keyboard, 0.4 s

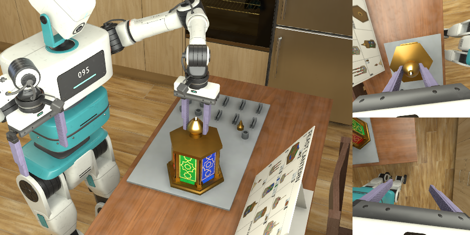R -360 829 917, 0 100 0, -57 0 -82, 128. L 53 907 1134, 0 100 0, -92 0 38, 54. Base. Camera 1997, -1 61 79, 100 1 0

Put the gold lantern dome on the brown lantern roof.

L> z14
